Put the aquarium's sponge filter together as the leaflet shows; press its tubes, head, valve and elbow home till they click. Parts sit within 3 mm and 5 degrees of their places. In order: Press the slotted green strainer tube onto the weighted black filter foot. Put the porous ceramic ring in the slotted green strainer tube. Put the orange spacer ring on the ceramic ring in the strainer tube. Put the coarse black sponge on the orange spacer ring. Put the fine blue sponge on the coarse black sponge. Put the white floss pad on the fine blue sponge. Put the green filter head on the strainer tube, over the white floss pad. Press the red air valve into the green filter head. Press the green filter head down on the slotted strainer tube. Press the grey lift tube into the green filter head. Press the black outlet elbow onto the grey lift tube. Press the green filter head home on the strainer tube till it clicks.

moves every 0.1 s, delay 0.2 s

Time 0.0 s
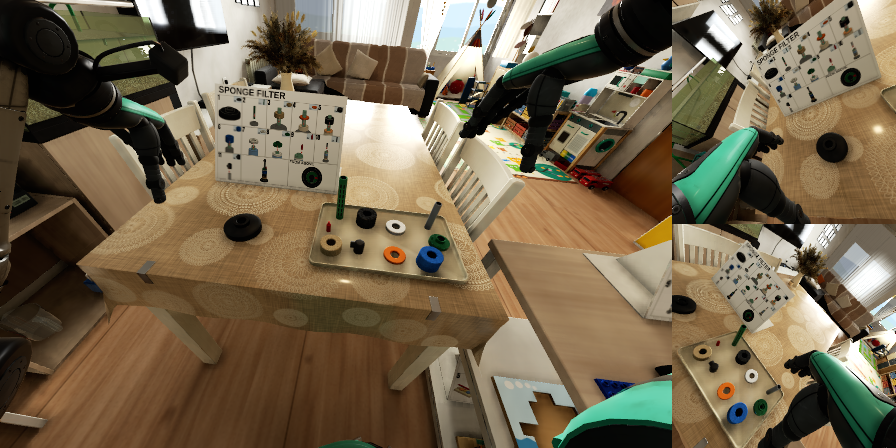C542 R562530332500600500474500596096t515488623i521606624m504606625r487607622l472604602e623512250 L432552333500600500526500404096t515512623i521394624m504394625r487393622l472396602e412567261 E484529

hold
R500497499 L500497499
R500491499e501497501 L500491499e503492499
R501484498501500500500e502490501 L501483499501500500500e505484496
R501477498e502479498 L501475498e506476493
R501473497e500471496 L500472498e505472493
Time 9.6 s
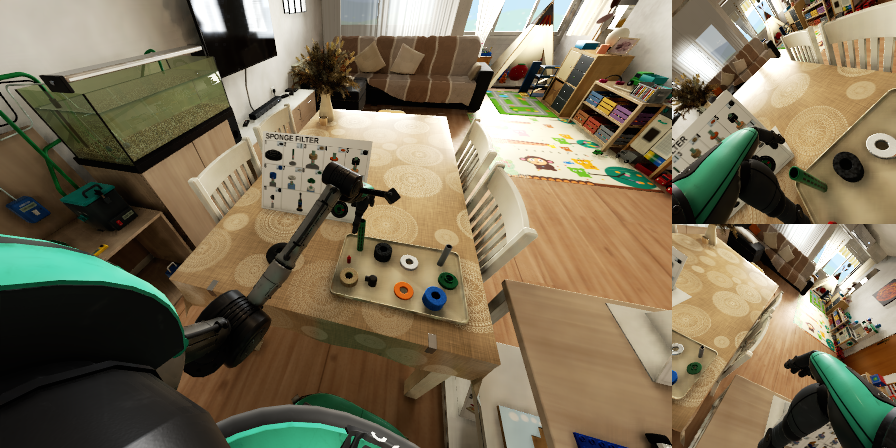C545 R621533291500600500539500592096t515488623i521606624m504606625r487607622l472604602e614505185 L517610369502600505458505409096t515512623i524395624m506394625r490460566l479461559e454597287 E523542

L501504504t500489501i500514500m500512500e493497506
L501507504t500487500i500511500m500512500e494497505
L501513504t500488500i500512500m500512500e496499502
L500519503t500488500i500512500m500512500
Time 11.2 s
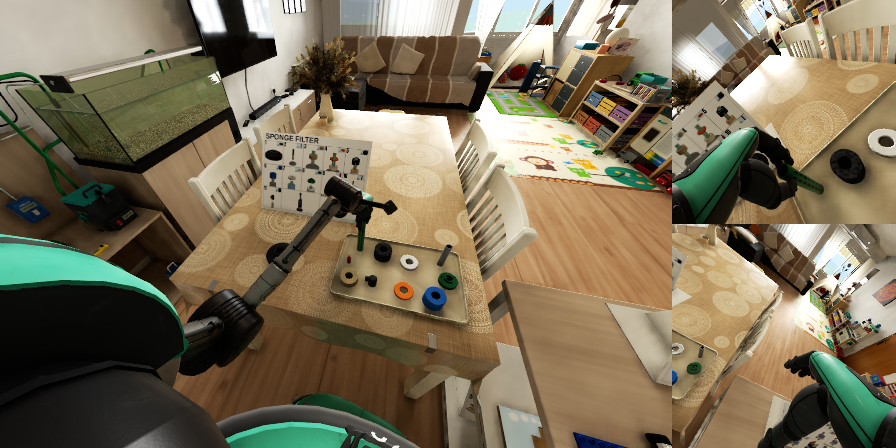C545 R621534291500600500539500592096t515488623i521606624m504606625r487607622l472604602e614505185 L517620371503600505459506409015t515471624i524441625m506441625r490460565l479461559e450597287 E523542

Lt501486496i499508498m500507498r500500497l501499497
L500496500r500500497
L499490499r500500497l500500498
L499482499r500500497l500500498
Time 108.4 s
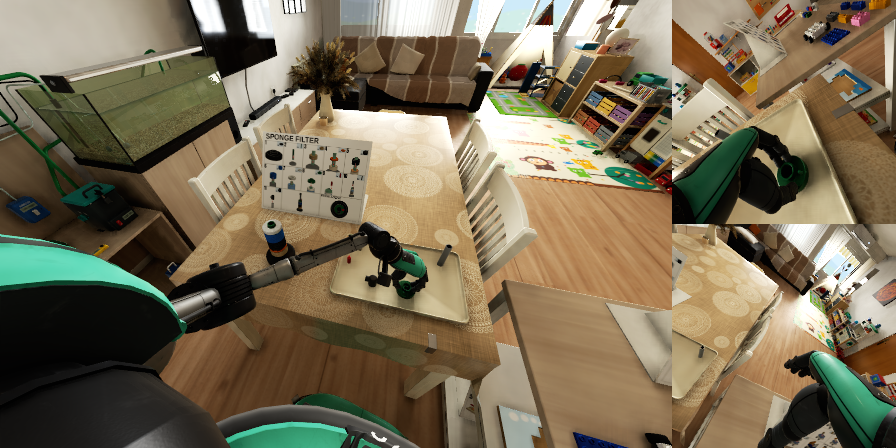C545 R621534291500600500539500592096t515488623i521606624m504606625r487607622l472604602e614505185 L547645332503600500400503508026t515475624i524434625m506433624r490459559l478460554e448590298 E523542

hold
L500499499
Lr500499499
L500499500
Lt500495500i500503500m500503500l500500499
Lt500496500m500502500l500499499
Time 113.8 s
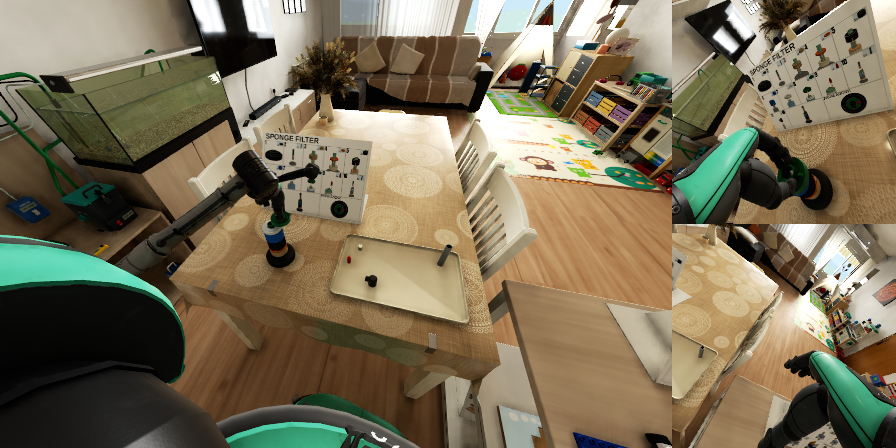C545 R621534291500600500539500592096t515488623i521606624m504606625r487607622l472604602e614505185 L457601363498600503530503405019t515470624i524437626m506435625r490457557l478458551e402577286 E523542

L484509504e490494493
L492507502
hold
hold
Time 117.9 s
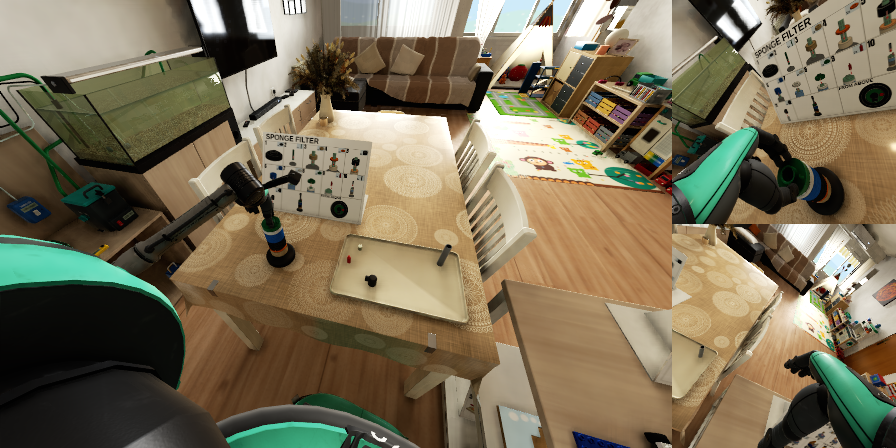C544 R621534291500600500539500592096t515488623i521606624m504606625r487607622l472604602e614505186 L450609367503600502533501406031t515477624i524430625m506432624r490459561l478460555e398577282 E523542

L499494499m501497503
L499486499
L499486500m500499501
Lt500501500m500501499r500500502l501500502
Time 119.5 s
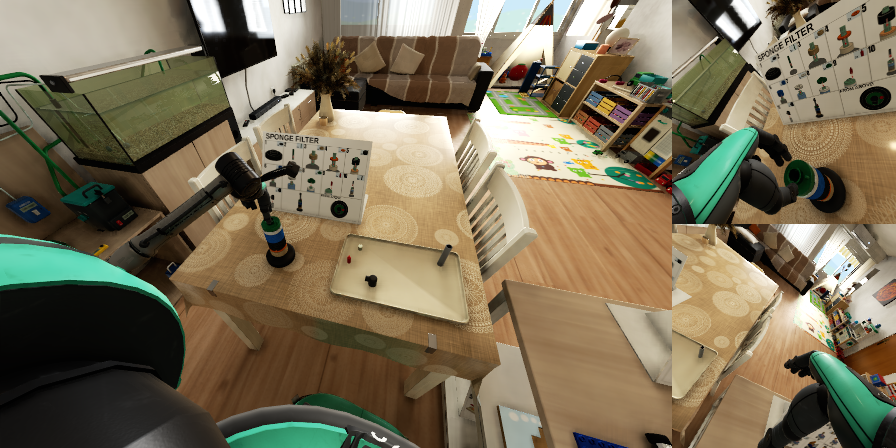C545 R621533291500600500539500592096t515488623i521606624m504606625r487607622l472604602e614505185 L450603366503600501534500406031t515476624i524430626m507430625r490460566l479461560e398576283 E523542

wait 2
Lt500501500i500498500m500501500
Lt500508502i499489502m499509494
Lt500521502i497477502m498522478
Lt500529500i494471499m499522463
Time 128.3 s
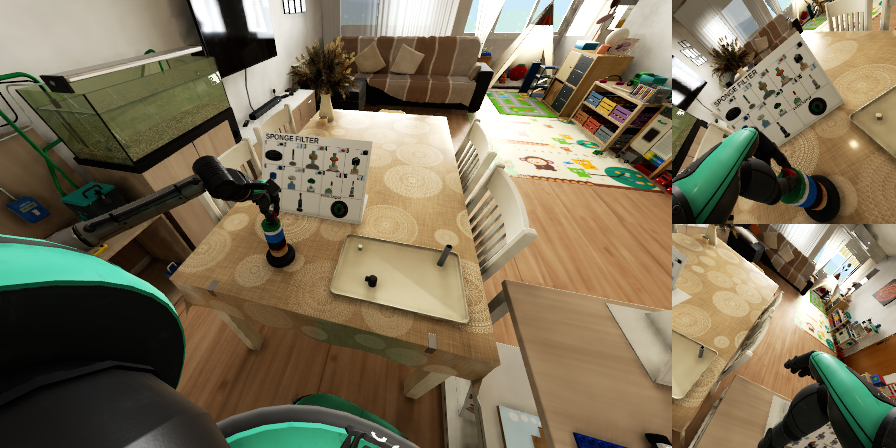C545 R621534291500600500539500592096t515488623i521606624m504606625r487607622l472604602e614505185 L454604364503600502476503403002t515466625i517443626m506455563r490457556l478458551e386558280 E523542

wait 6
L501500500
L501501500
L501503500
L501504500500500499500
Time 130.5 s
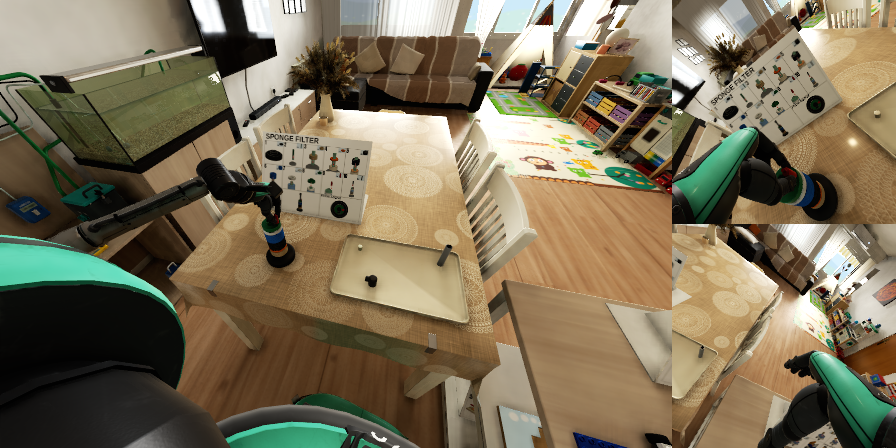C545 R621534291500600500539500592096t515488623i521606624m504606625r487607622l472604602e614505185 L455605364504600502476503403002t516466624i516443626m506455563r490457556l478458551e386558280 E523542

hold
L500500500
hold
hold
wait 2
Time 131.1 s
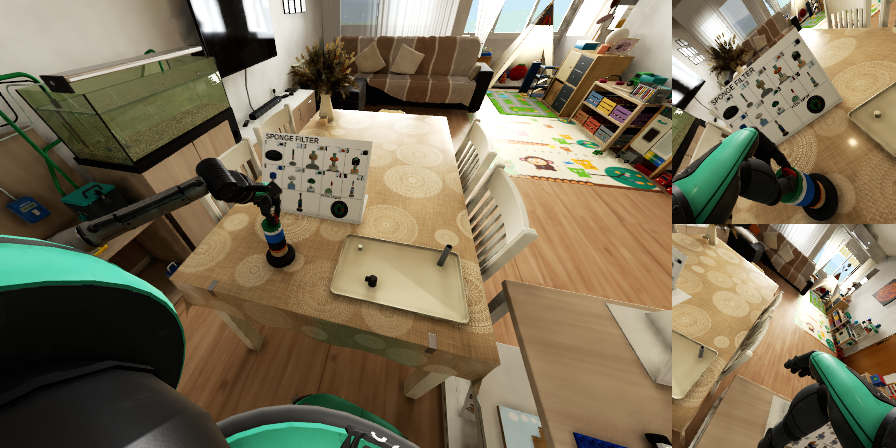C545 R621534291500600500539500592096t515488623i521606624m504606625r487607622l472604602e614505185 L455605364504600502476503403002t516466624i516443626m506455563r490457556l478458551e386558280 E523542

L500502499t501488496i501511496
L500504499t502483494i503516494l500500501
L500505499t502482494i503517493
L499507500
L499507500i502518493l501500500
L499508500
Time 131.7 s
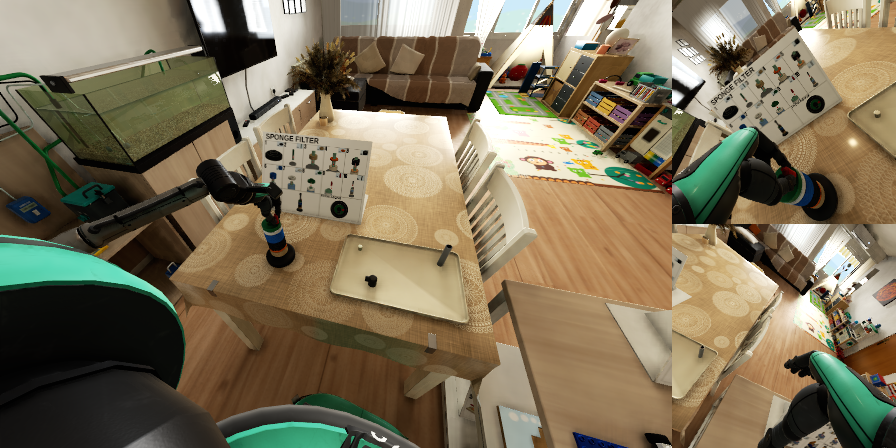C544 R621534291500600500539500592096t515488623i521606624m504606625r487607622l472604602e614505186 L455606364504600502476503403001t516465624i516444626m506455563r490457556l478458551e386559280 E523542

L499509499
L499509499
L499507499
hold
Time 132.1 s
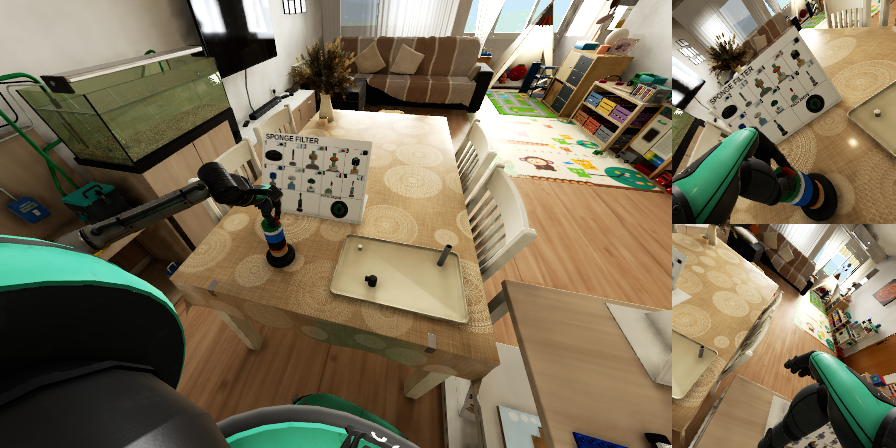C544 R621534291500600500539500592096t515488623i521606624m504606625r487607622l472604602e614505186 L455607364504600502476503403001t516465624i516443626m506455563r490457556l478458551e386560279 E523542

L499503499
L499500499
L500499500
L500500500
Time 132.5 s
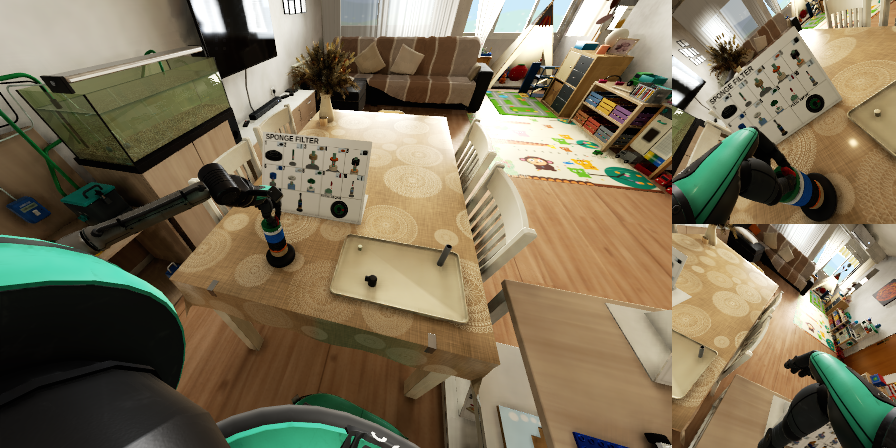C544 R621534291500600500539500592096t515488623i521606624m504606625r487607622l472604602e614505186 L455607364504600502476503403001t516465624i516443626m506455563r490457556l478458551e386560279 E523542

hold
hold
L500499500t500491497i501509497
Lt500499500i500501500
Lt500501500i500499500
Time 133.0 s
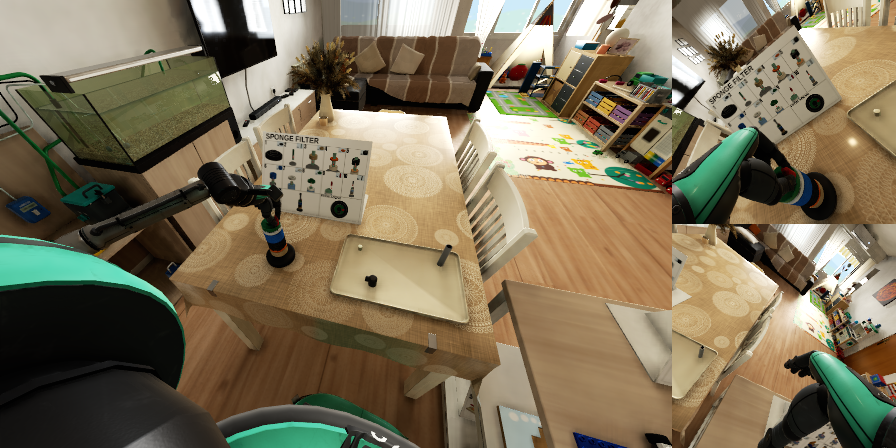C545 R621534291500600500539500592096t515488623i521606624m504606625r487607622l472604602e614505185 L455607364504600502476503403001t516465624i516443626m506455563r490457556l478458551e386559279 E523542

L500498500t501501500i500499500
L500492500t501502500i500498500
L500485500t500502500i499498500
L499478500t499508500i499491499m500502503r500500503l501502502
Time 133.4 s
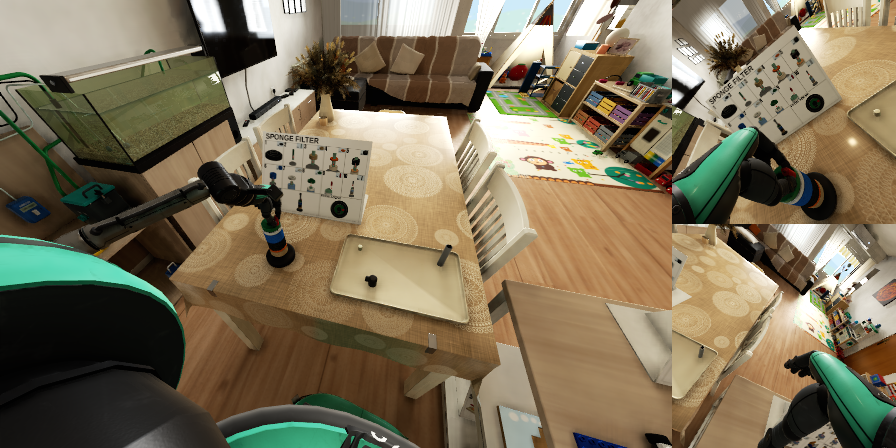C545 R621534291500600500539500592096t515488623i521606624m504606625r487607622l472604602e614505185 L455607364504600502476503403004t516467625i516441626m506455563r490457556l478458551e386559279 E523542

L499475500i499491499m500501504r500501504l500501503
L499482500t500504500m500501507r501503505l500502506
L500492500t500501500m500500505r500502505
Lr500501505l500500503
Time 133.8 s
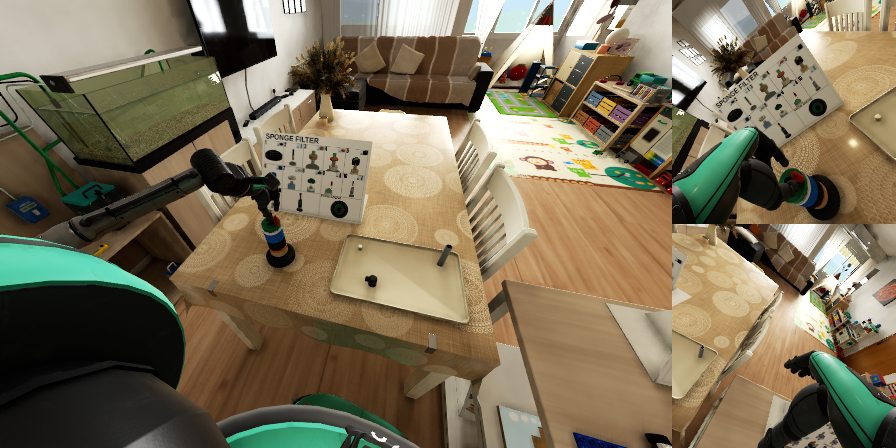C545 R621534291500600500539500592096t515488623i521606624m504606625r487607622l472604602e614505185 L455598364504600502476503403015t515474625i515433625m507456566r490458559l478460554e385556280 E523542

Lm500500502r500499503l501500502
Lm500500502r500500502
Lm500500502
Lm500500502r500500501l500500501
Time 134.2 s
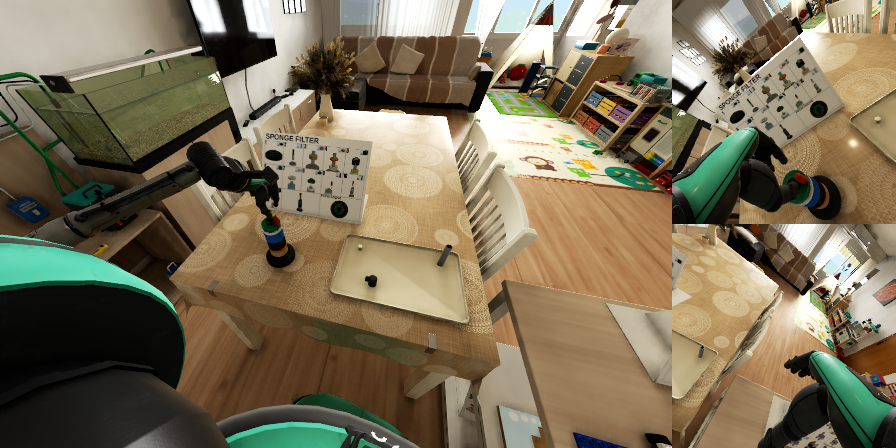C545 R621534291500600500539500592096t515488623i521606624m504606625r487607622l472604602e614505185 L455597364504600502476503403016t515475625i515431625m507457571r490460565l478461558e385556280 E523542

Lt500501500i500499501m500500503
Lt499509501i500490502m499499512
Lt499522501i502480501m498491532
Lt500528500i506472499m497459547
Lt501526498i508475498m499442537
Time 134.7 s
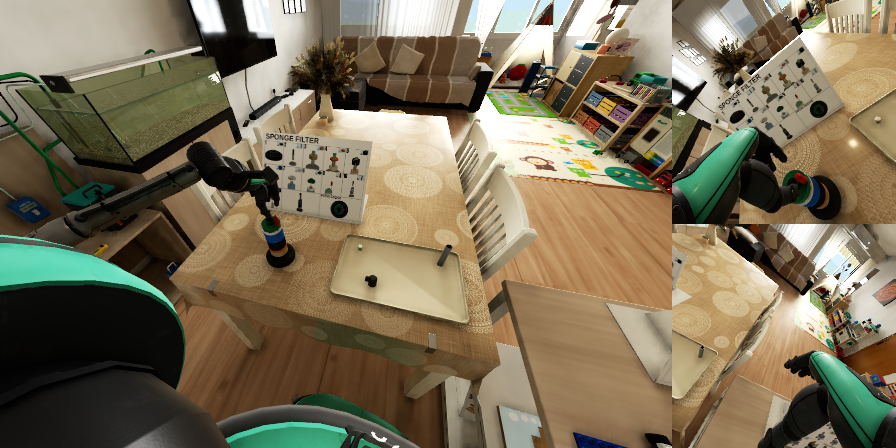C545 R621534291500600500539500592096t515488623i521606624m504606625r487607622l472604602e614505185 L455597364504600502476503403032t514485626i515420627m506456589r490460566l478461560e385556280 E523542

Lt501517497m502451516
Li503494498m503474501
Lt500503499
hold
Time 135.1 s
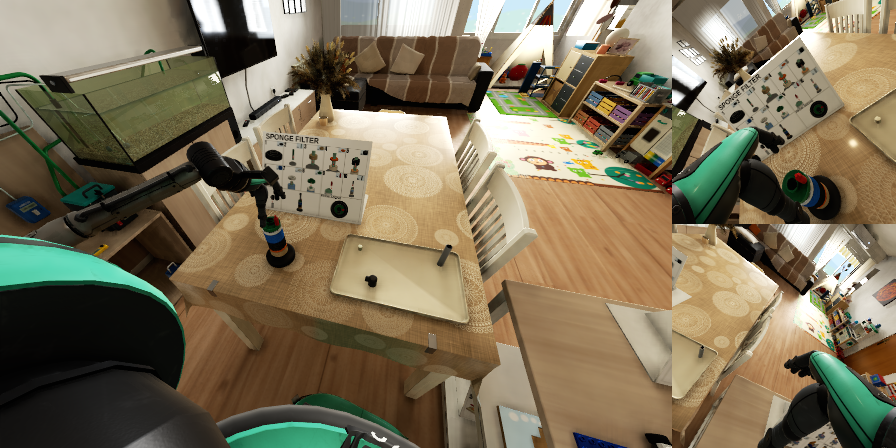C545 R621534291500600500539500592096t515488623i521606624m504606625r487607622l472604602e614505185 L455597364504600502476503403096t515511623i523396625m506397626r490460566l478461560e385556280 E523542

L497500501500501500500t500494501i501504500m500506500
L491501502499502500500t500489501i501509500m500512500
L487505503498503501500t500485501i501508499m500512500
L487512503t500487500i500505498m500512500
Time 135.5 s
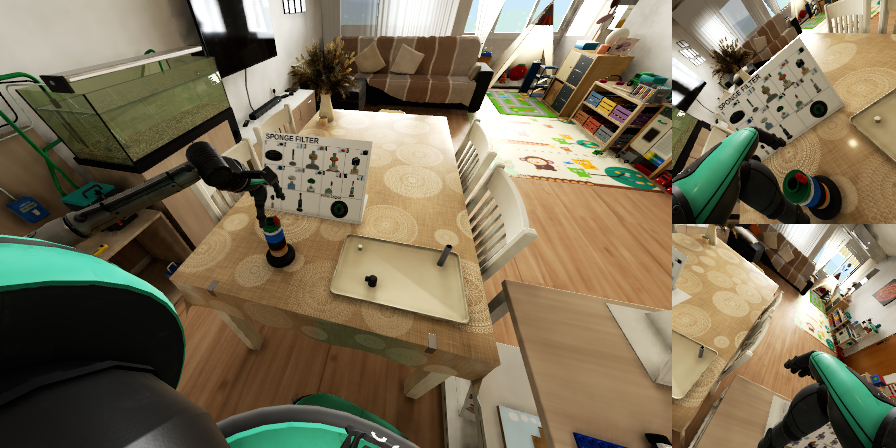C545 R621534291500600500539500592096t515488623i521606624m504606625r487607622l472604602e614505185 L453598364504600501474502403088t515506624i524404627m506401625r490460566l478461560e385557279 E523542

L491516502499502500500t499488500i500507499m500512500
L496517501t500487500i500511500m500512500
L499512500t500487500i500513500m500512500
L500506500t500490500i500512500m500512500
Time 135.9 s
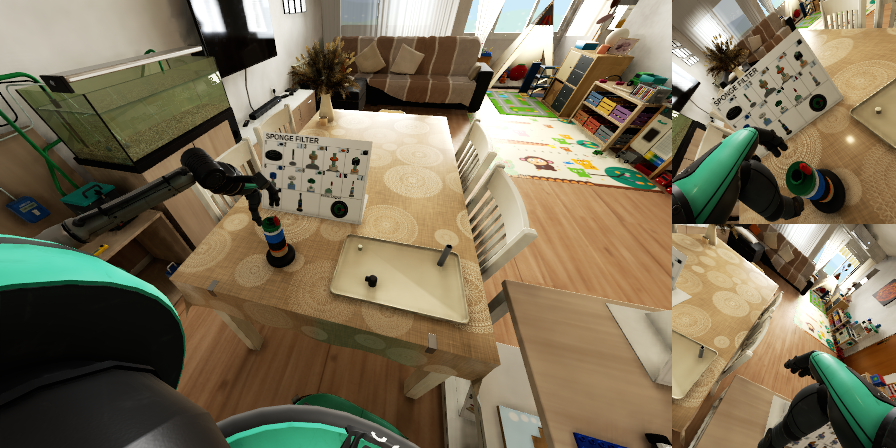C545 R621534291500600500539500592096t515488623i521606624m504606625r487607622l472604602e614505185 L450602365503600499472500404062t515491624i524412625m506415625r490460566l478461560e385558278 E523542

Lt500495500m500507500
Lt500494499m500503499r500500499l501500499
Lt500501500m500502500r500501500l501500500
Lt500500501i500501500m500500501r500500501
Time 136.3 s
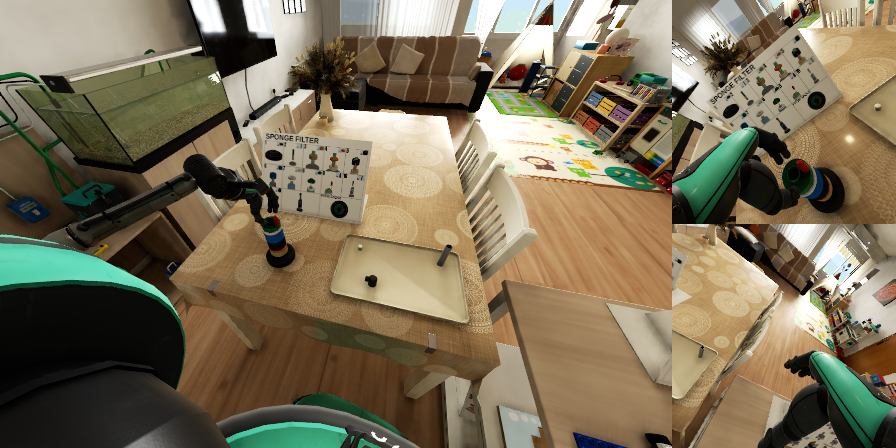C545 R621534291500600500539500592096t515488623i521606624m504606625r487607622l472604602e614505185 L449605365503600499472500404035t515478624i524427625m506428625r490460566l479461559e385559277 E523542

Lt501489498i499507499m500506499r500500499l500500499
Lt500498500i500502500m500502500r500499500l500500501
Lt500494499i500502500m500503499l500501500
Lt499504501i500499501m500499501r500500501l500500501
hold
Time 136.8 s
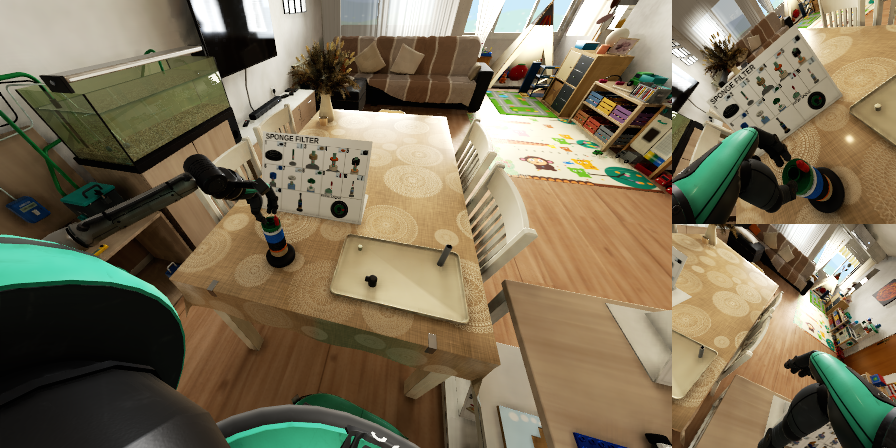C545 R621534291500600500539500592096t515488623i521606624m504606625r487607622l472604602e614505185 L449605365503600499472500404028t515474624i523430625m506431625r490460566l479461559e385559277 E523542

L500501500
L501506501t500501500
L501511501
L501513501
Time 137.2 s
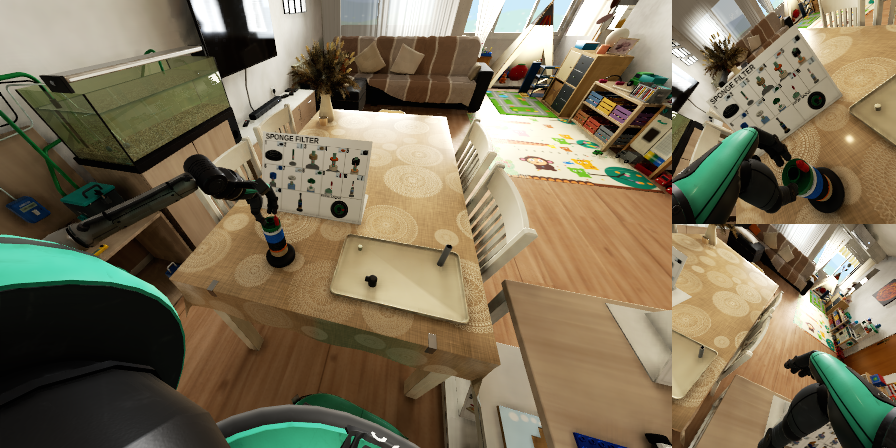C545 R621534291500600500539500592096t515488623i521606624m504606625r487607622l472604602e614505185 L450606365503600499472500404031t515476625i523430626m506430626r490460566l479461560e385559278 E523542

L500511500e500500500
L500510499
L500512498
L500513499m500498500
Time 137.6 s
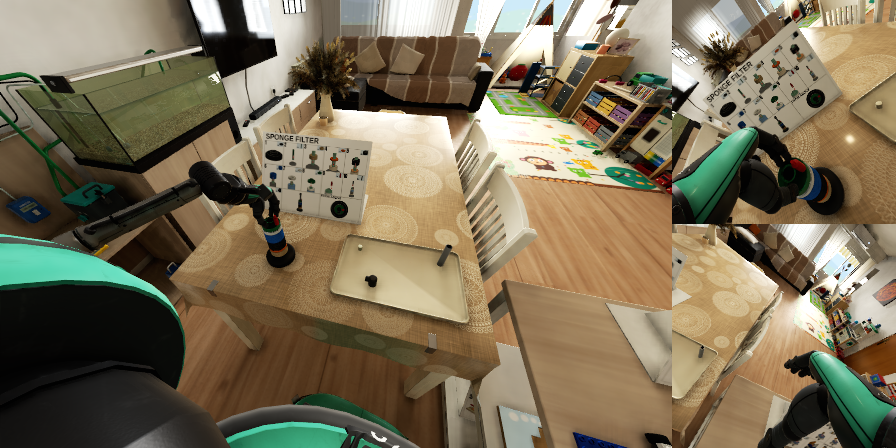C544 R621534291500600500539500592096t515488623i521606624m504606625r487607622l472604602e614505186 L450609366504600500472501404031t515477624i523430626m506431625r490460566l479461560e386560278 E523542

L500510499
L500498499m500498501
L500485499t501499500
L501482500t501500500
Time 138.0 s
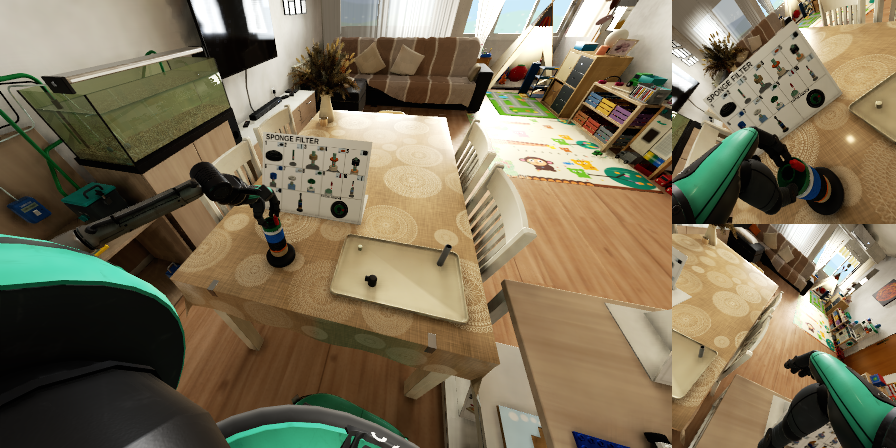C544 R621534291500600500539500592096t515488623i521606624m504606625r487607622l472604602e614505186 L450609366503600499472500404031t514476624i523429626m506430625r490460566l479461560e386559278 E523542

L500489500500500500500m500501500
L500497499
hold
hold
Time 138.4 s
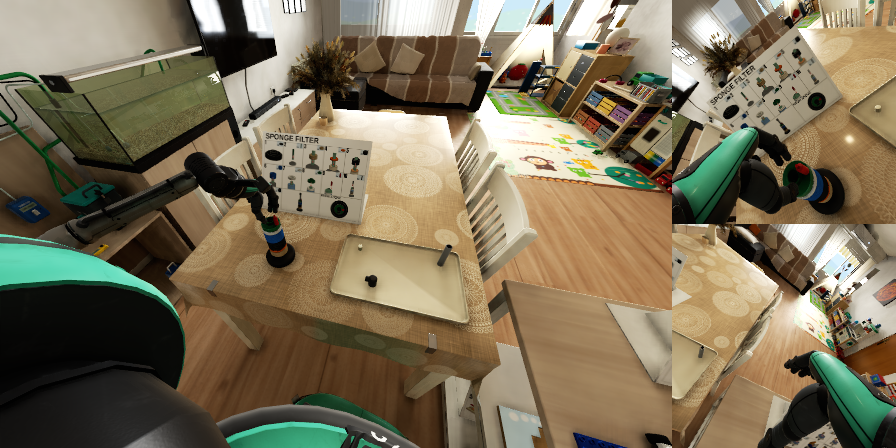C545 R621534291500600500539500592096t515488623i521606624m504606625r487607622l472604602e614505186 L450604366503600499472500404031t515476624i523430626m506430625r490460566l479461560e385558279 E523542

hold
hold
L502492499
L506485499
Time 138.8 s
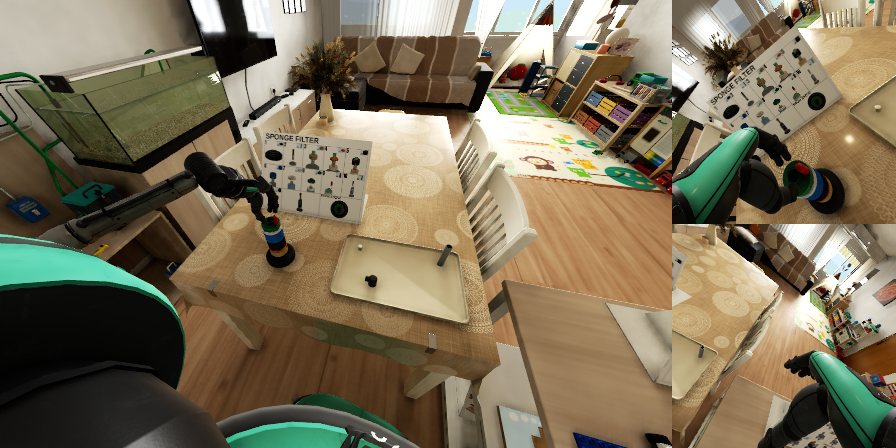C545 R621534291500600500539500592096t515488623i521606624m504606625r487607622l472604602e614505185 L450604365503600499472500404031t515476624i523430626m506430625r490460566l479461560e385558278 E523542

L521481499
L535484498t500503500i500498499m500497500
L546491497t500506500i500495499m500495500e519512526
L553499496500501500500
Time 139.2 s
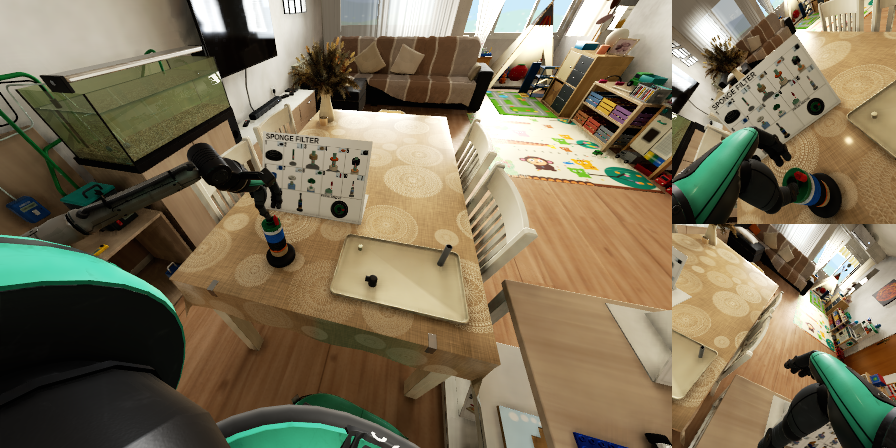C545 R621533291500600500539500592096t515488623i521606624m504606625r487607622l472604602e615505186 L455599365503600499472500404031t515476624i523430626m506430625r490460566l479461560e386555281 E523542

L558505494501503500500
L558507494501505500500
L556508494501506500500
L555508495501506500500
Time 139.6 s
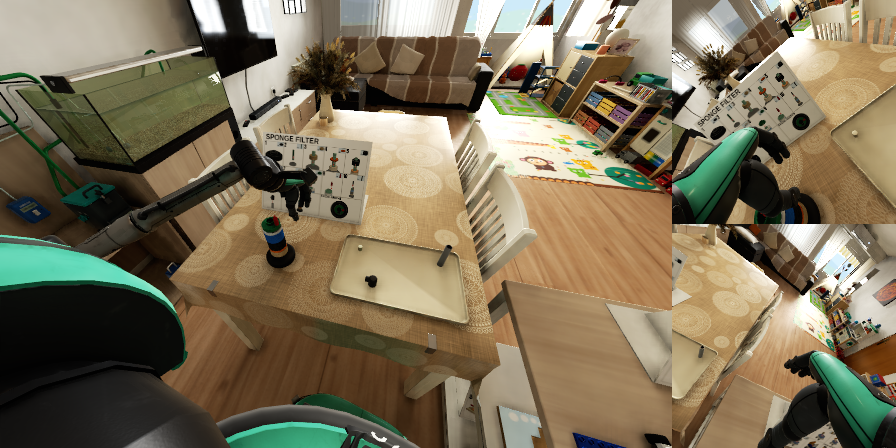C545 R621534291500600500539500592096t515488623i521606624m504606625r487607622l472604602e614505185 L479600363503600499469500405042t515482624i523425625m506425625r490460566l479461560e400569293 E523542

L555508495502505500500
L555507496502505499500
L555508496501505499500
L554509496501504500500
